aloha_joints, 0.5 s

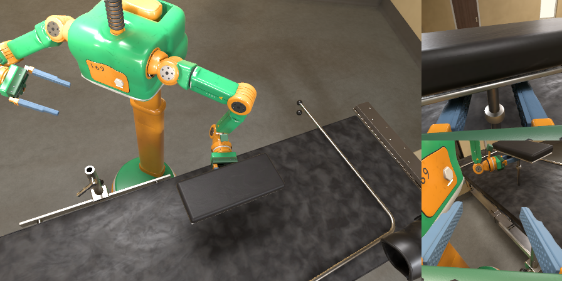R joints 31 52 -10 114 -46 89 -37, 258 -75 375, -26 91 -32, 95 18 -26, 80. L joints 29 93 -120 110 -65 -100 -15, 264 470 235, 88 47 2, 47 -88 1, 44. Torso joints 880. Camera 661 443 1058, -55 -9 -83, -36 92 13
[0.512, 1.620, -2.100, 1.919, -1.131, -1.739, -0.261, 0.55, 0.547, 0.915, -0.170, 1.991, -0.803, 1.556, -0.637, 1.00, 0.880]

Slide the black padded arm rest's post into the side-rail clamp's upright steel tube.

[0.515, 1.640, -2.092, 1.938, -1.137, -1.726, -0.269, 0.00, 0.479, 0.974, -0.088, 1.955, -0.744, 1.617, -0.693, 1.00, 0.880]
